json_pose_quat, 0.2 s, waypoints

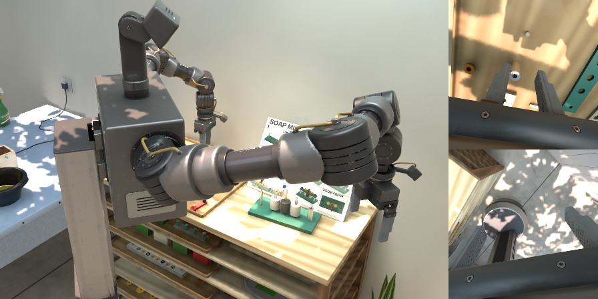R 532 -353 373, 0 0 -100, 0 -100 0, 110. L 398 624 110, 0 -1 -100, -72 -70 0, 35. Base. Camera -66 -1075 1029, 27 84 -47, 95 -30 2
{"right": {"position": [0.532, -0.353, 0.373], "rotation": [0.000, -1.000, 0.000, 0.000], "gripper": 0.110}, "left": {"position": [0.398, 0.624, 0.110], "rotation": [0.002, 0.921, -0.389, 0.002], "gripper": 0.035}, "base": [0.000, 0.000, 0.000]}

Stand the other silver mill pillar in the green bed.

{"right": {"position": [0.533, -0.354, 0.373]}, "left": {"position": [0.384, 0.649, 0.095], "rotation": [0.000, 0.922, -0.388, -0.001]}, "base": [0.000, 0.000, 0.001]}
